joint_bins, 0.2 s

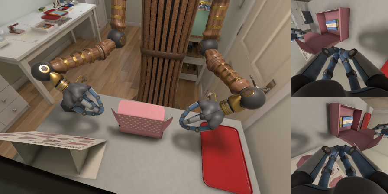R joints -2 12 29 87 39 -113 -65, 591 -240 178, 2 71 -70, 64 53 56, 0, tips 0 -9 180, 8 2 179, -3 8 179, -11 -2 179. L joints 29 3 -14 97 46 -103 -51, 569 177 177, 9 -69 -72, -67 49 -55, 0, tips 0 7 179, 11 1 180, 1 -7 180, -10 -1 179. Torso joints 616. Base. Camera 948 48 751, -65 -11 -75, -20 98 3

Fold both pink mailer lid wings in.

132 141 121 111 115 122 109 18 128 90 144 174 128 153 128 172 151 86 128 150 123 103 125 158 99 134 131 0 128 128 128 128 128 128 128 128 128 128 128 128 128 128 128 128
